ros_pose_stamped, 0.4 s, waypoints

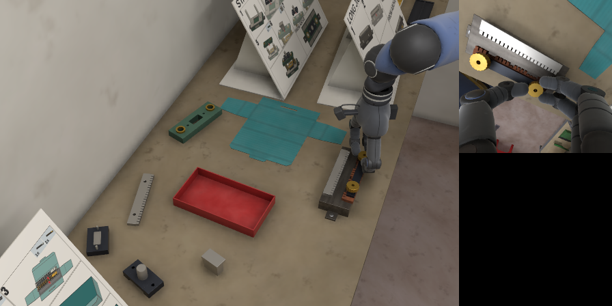R 527 -231 47, 0 1 -100, 70 -71 -1, 17, tips 0 -23 159, 15 16 160, -15 16 160. Base. Camera 86 670 987, 50 -52 -69, -73 -69 -1
pose: {position: {x: 0.5273, y: -0.2306, z: 0.0469}, orientation: {x: -0.925, y: -0.379, z: -0.002, w: 0.004}}
gripper: {position: 0.0165}
thumb: {thumb_x: 0.0000, thumb_y: -0.0232, thumb_z: 0.1588}
index: {index_x: 0.0152, index_y: 0.0158, index_z: 0.1604}
middle: {middle_x: -0.0152, middle_y: 0.0160, middle_z: 0.1602}
base: {forward: 0.0000, left: 0.0000, turn_left: 0.000}

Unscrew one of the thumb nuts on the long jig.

pose: {position: {x: 0.5275, y: -0.2313, z: 0.0464}, orientation: {x: -0.925, y: -0.380, z: -0.002, w: 0.004}}
gripper: {position: 0.0188}
thumb: {thumb_x: 0.0000, thumb_y: -0.0254, thumb_z: 0.1590}
index: {index_x: 0.0152, index_y: 0.0178, index_z: 0.1604}
middle: {middle_x: -0.0152, middle_y: 0.0179, middle_z: 0.1602}
base: {forward: -0.0001, left: 0.0001, turn_left: 0.000}
